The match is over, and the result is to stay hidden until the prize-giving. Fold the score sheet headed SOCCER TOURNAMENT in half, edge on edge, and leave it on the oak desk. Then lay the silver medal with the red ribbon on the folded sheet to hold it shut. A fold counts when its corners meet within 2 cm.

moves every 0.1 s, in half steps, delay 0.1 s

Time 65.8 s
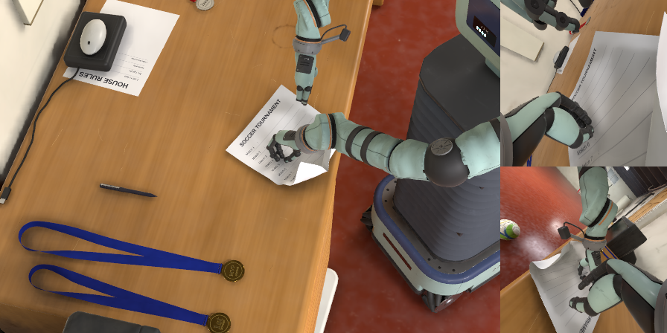C560 R512849499500600499467499406017t513519605i513560606m505536563e536808592 L500870472484597484583504444000t513461599i518455602m503452602e577794424

R464534475500528503500 Lt502490496i499510496m500503500
R474528481499520502500 L504490498t500510506i500497503m500498504
R489512491 Lt500509505
R498500499 Lt500504502i499498501m500498501
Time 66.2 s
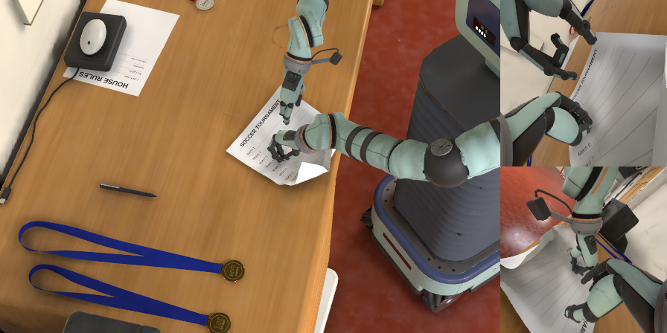C560 R505855494500600499452499412029t512511605i513568606m505536563e536814586 L500869472484597484583504444000t513461601i518454603m503455603e577794423

Lt500503501i500499500m500499500
Lt500502501
Li500500501
hold
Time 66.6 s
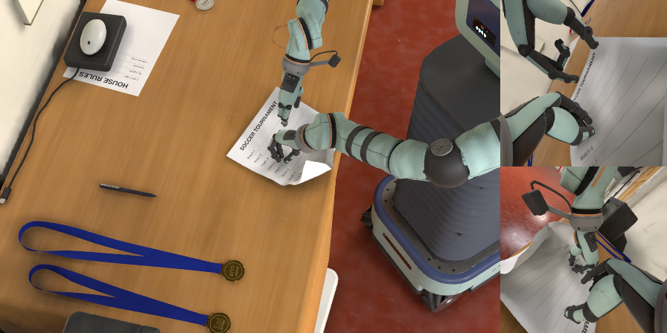C560 R505856494500600498452499413029t512510605i513568606m505536563e536814586 L500869472484597484583504444003t513468604i518452605m503452605e577794423

hold
hold
hold
hold
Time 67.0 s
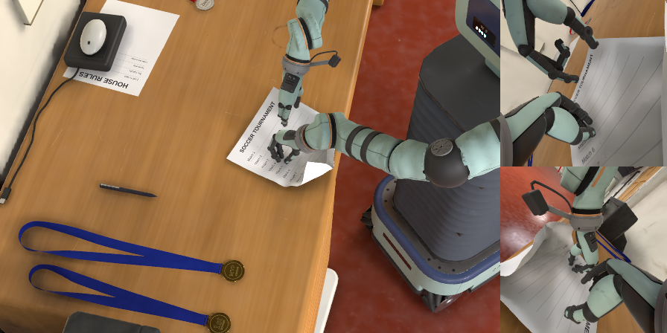C560 R505856494500600498452499413029t512510605i513568606m505536563e536814586 L500869472484597484583504444004t512469604i518452606m503452605e577794423

R494512495500506500500 L503484497
R486528491500510500500 L502470494
R488534490502510501500 L502462494
R489534491502508501500 L502458494
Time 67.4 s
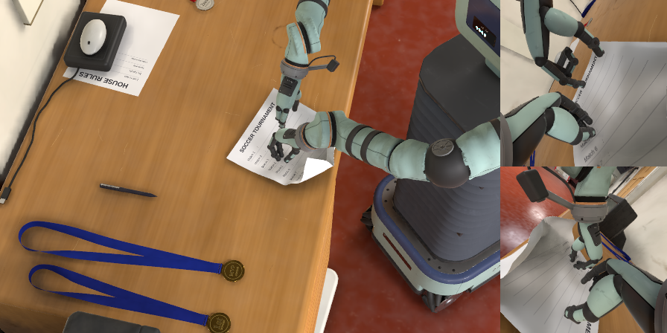C560 R502860493500600499448499415029t513510605i513568606m505536563e537818583 L500865471484597484583504444004t512469604i518452606m503452605e577791421

R494530495 L507456495
R500528500499502502500 L513456497503500500500
R503522500 L520460501505498497500
R503516500 L527464505507496495500
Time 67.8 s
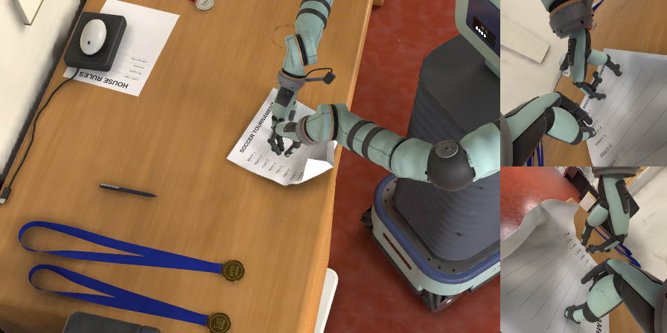C560 R501867492500600499445499416029t513510605i513568606m505536563e539821582 L501857470484597484583505444004t512469604i518452606m503452605e577786417

R503508500 L538476508509496495500
R501502498 L542488512511496493500
R495502488 L540504515511496493500
R491502477 L531514516508498496500e505512494
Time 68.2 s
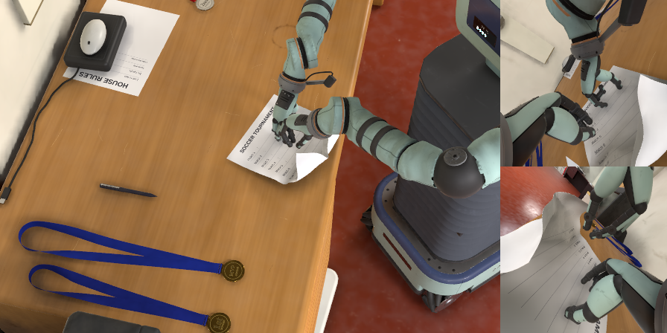C560 R501869492499600499445499417030t512510605i513568606m505536563e540822581 L508852473488599490585505447004t512469604i518452606m503452605e579784412

R490500471t501503500 L522522514505498497500
R489500470t501505500i500497500 L517528511
R488500471t501510499i500493499m500500498 L511528509503500500500
R491500474t501514499i501489499m500500497 L505524507
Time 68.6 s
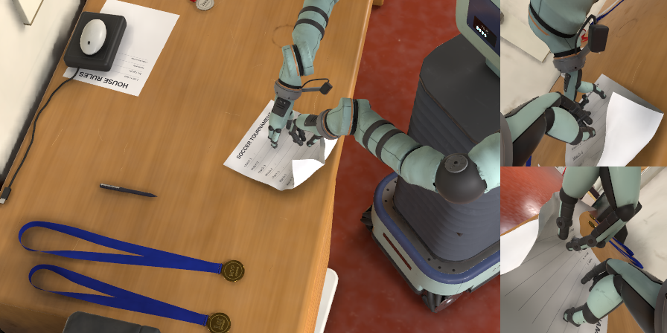C560 R498869486500600499445499417032t512508604i513567606m505536563e536823574 L514858476491599495586505449004t512469604i518452606m503452605e580789412

R496500483 L503514503500500500500
Rm500500497
Rt501505500i500498500m500500497
Rt500503500
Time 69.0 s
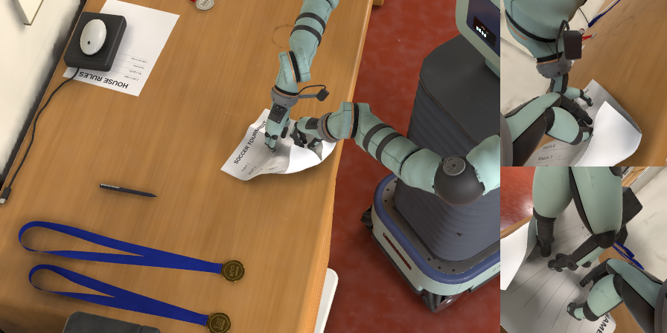C560 R497869483499600499445498417018t513517604i514559605m505536559e536824572 L514861477491599495586505449004t512469604i518452606m503452605e580791413

Rt500502500i499499500
hold
Rm500500501
Rt501501500i500500501m500500502
hold
Rm500500502
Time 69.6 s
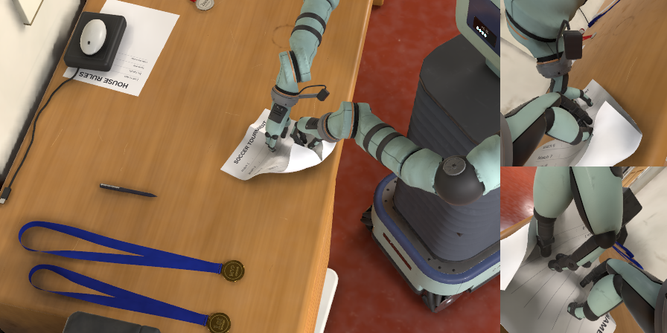C560 R497869483499600498445498417019t512517604i513559605m505536558e536824572 L514861477491599495586505449004t512469604i518452606m503452605e580791413

Rt501502500i500499500
Rm500500502
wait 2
R503502500i500501500 L520498498503500503500
R506502500t501498500i500505500 L538500495503500505500
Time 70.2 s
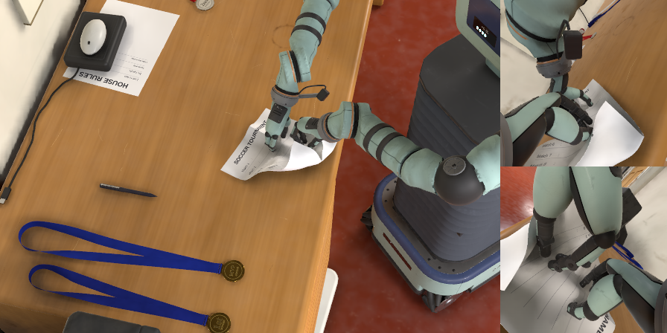C560 R497869483499600498445498417019t512516604i513559605m505536561e536824572 L514861477491599495586506449004t512469604i518452606m503452605e581792411

Rt500493500i499510500m500501501 L545500493503502505500
R506500500t501491500i500511500 L546502492505502507500
R506500500t501491500i500508500m500500501 L548504493505500509500
R507500501t501492500 L546504495505500509500
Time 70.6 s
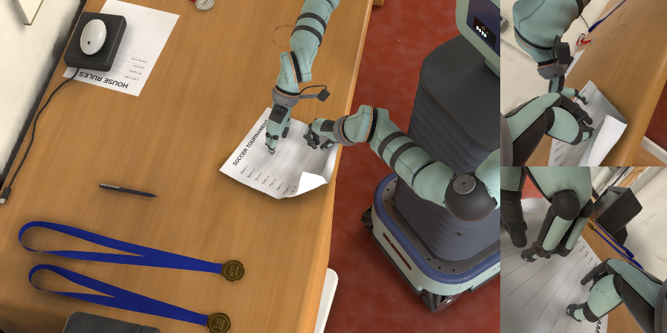C560 R497869483499600499445498417029t512511604i513569605m505537562e536824572 L524862475485599499585512449004t512469604i518452606m503452605e588798403

R507500501t501493500i500501500 L546508492507502511500
R507500501 L543512489508502512500
L543514489508502515500
L542518491510502516500e559548476
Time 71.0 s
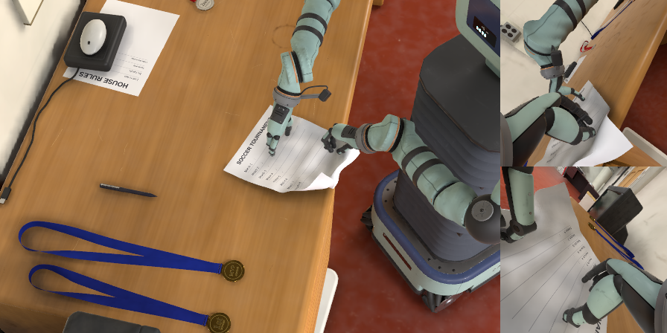C560 R498869483499600499445498417036t512506604i513572605m505536562e536824572 L532864474478597503583521449004t512469604i518452606m503452605e596805398

L536526491510502519500e564552483
Rt501499500 L531532492512502520500
Rt501500500 L525536492513502522500
Rt500501500 L518542494515502523500
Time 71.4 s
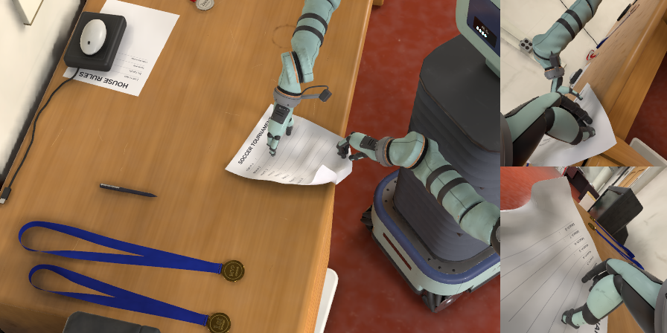C560 R498869483499600499445498417038t513504604i513571605m505536562e536824572 L539870472463592513578538450004t512469604i518451606m503452605e614820395

Rt500504500i500497500 L507540498512502523500
Rt499509500i500493500m500500498 L500536500510502519500
Rt500514500i501489499m500500497 L500520500507500511500
Rt500512500 L501506498502500504500
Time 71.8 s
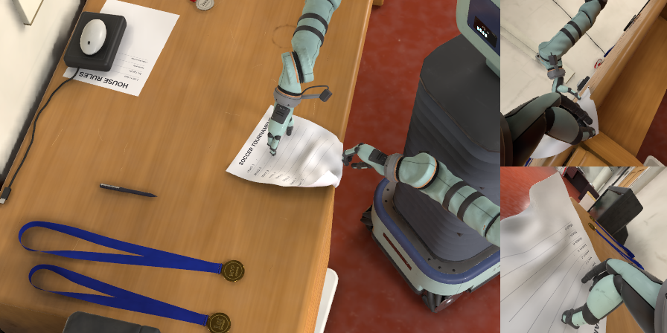C560 R498869483499600499445499417034t513506604i513568605m505536561e536824572 L540878472450584521570553453004t512469604i518452606m503452605e627832401

Rm500500497
Ri500498500
Ri499500501m500500497 Lm500500501
Rt499504500m500500499
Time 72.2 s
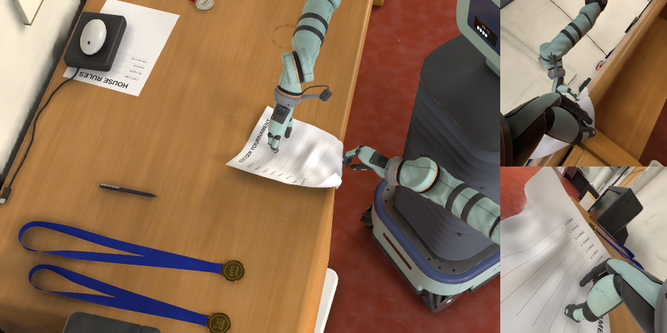C560 R498869483499600499445499417023t514513604i514561605m505537558e536824572 L540878472449584521570554453004t512469604i518452606m503452605e628832401

hold
Rm500500502
hold
R500500500m500500503
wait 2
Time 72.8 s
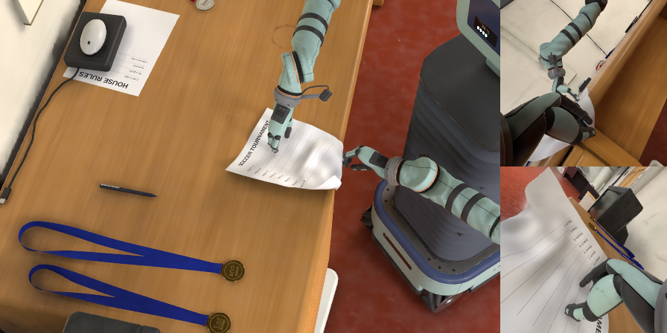C560 R498869483499600499445499417023t513513605i513561605m505536560e536824572 L540878472449584521570554453004t512469604i518452606m503453606e627832401

Rm500500501
hold
Rm500500501 Lm500500499
L499498502
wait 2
Lm500498501
hold
L503488500498500496500
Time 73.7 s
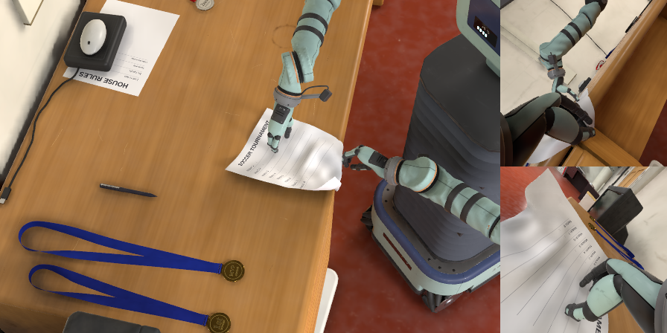C560 R498869483499600499445499417023t513513605i513561605m505536561e536824572 L540878472449584521570554453003t512469604i518452606m503454604e627832401

L507468498495498491500
L508450494491498482500e441432455
L508438491487498476500e425412453
L499430483485498474500e424402460
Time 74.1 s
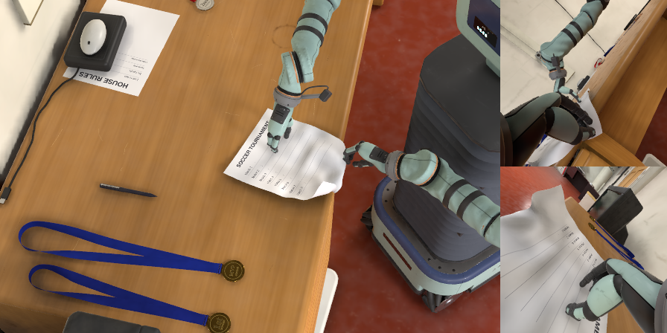C560 R498869483499600499445499417022t513514605i513561606m505536561e536824572 L541872471455588518574547452004t512469604i518452606m503452605e620825395

L485424474485498477500e426390467
L473420470487498478500m500501500
L469420466487498478500
L470424467488500480500
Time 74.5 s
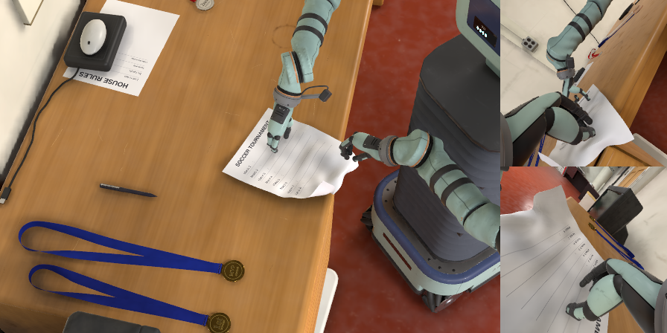C560 R498869483499600499445499417021t513515605i513561606m505536561e536824572 L538855465472596506582527449004t513469604i518452606m503452605e602796387

L470430470491500482500
L478448479495498488500
L492474491
hold
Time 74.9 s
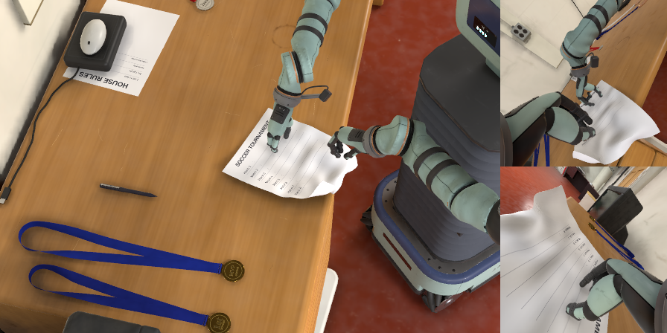C560 R498869483499600499445499417021t513515605i513561606m505536561e536824572 L533843459483599500585515449004t513469604i518452606m503453605e597779387

R503500500i500499500
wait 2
Rt500502500
R497500500500494500500 L496500502
R488500498500484500500 L485502503497500500500
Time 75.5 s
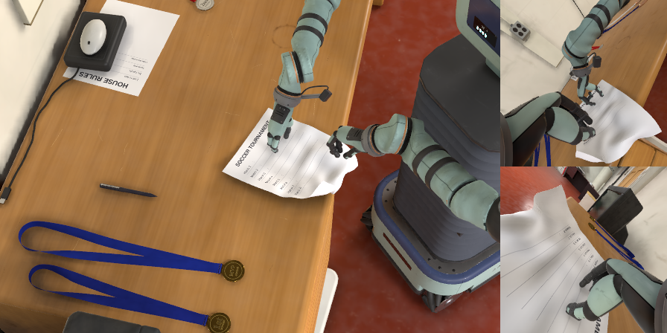C560 R498869483499600499445499416021t513515605i513560606m505536561e536824572 L532843459483599500585514449004t513469604i518452606m503453605e596780387

R483500496500476500500 L477502502
R480500496499474502500 L476504503
R481500497499474502500t499502500 L474504507499500502500
R481500497500474500500 L468504507497500503500e478498520
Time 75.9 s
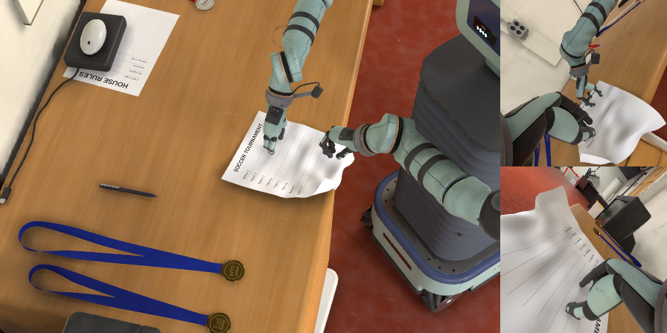C560 R495869482499600499458499409020t514516605i513560606m505536561e532820571 L528844460483599499585514449004t513469604i518452606m503453605e594779390

R480500496500474500500 L465506507
R480500496499474502500 L464506506499500502500
R481500497499474502500i500499500 L465506504497500503500
R481500497498474499500 L468504507
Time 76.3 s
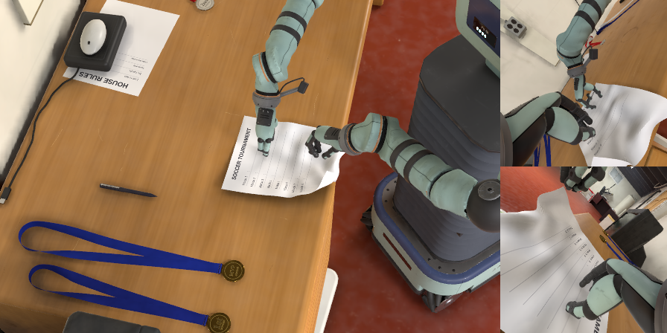C560 R490869481499600499477499403019t514516605i513560606m505536561e528817568 L520846461482598497584514448004t513469604i518452606m503453605e589779395

R481500497500474500500t498501500 L471504507499500502500
R480500496499472502500 L472504505499500502500
R485500496499478502500i500499500 L479502503
L490500502499500502500
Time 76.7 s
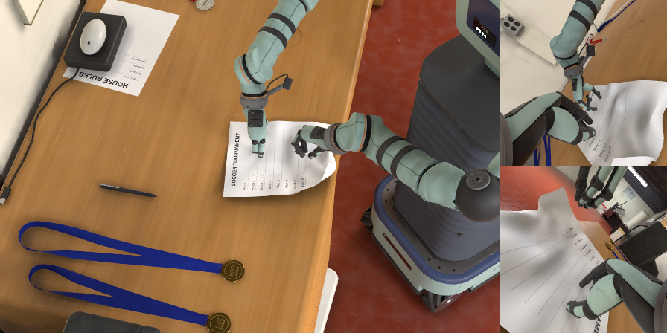C560 R486869480500600499497499400018t514517605i513560606m505536561e525815563 L513847463481598496584514448004t513469604i518452606m503453605e585780400

R500500500t499501500
R502500501
Ri500499500
hold
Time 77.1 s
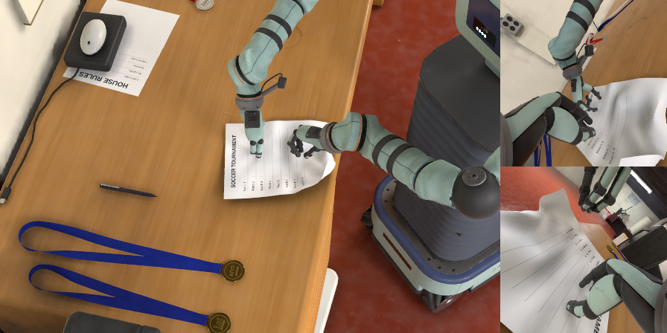C560 R485869480500600499501499400017t514518604i513559606m505536561e525815562 L511848463481598496584514448004t513469604i518452606m503453605e584780401

hold
L504498498
hold
hold
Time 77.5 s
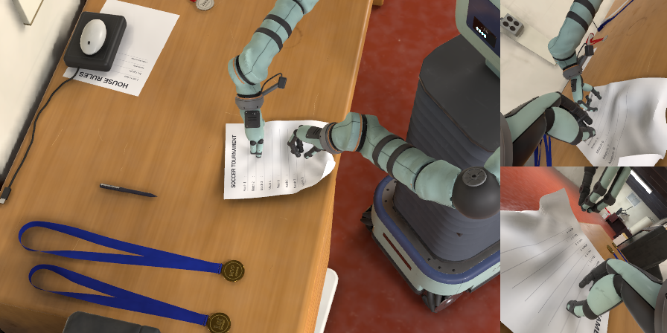C560 R485869480500600499501499400017t514518604i513559606m505536561e525815562 L512848463481598496584514448004t513469604i518452606m503453605e585780401

hold
hold
R502500491500494500500 L504512495
R503500481500488500500 L508530494500500497500
R502500476500486500500t499502500 L509536492501498496500
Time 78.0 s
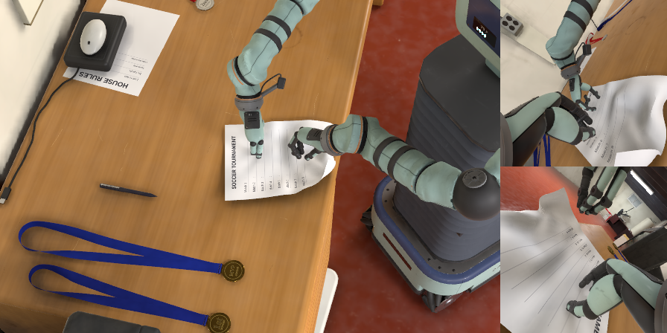C560 R485869478500600499505499400017t514517605i513559606m505536561e524815560 L512851462482598495584513448004t513469604i518452606m503453605e585783401

R502500476500486500500t499502500 L508538491501498496500
R504500477500486500500i500499500 L508538491501500496500
R504500480500486500500 L512534492
R504500485 L523520488502500501500
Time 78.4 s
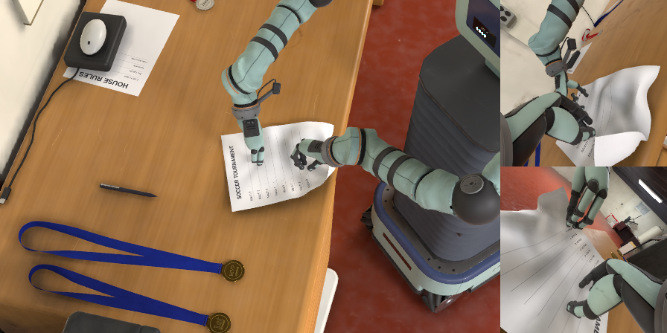C560 R485869474500600499514499401017t513517605i513558606m505536561e523815555 L513859460485599496585511448004t513469604i518452606m503453605e586787401

L534508481503500503500
L541502479505500504500
L542502478505502507500
Rt500503500 L539504478504502508500e541518467
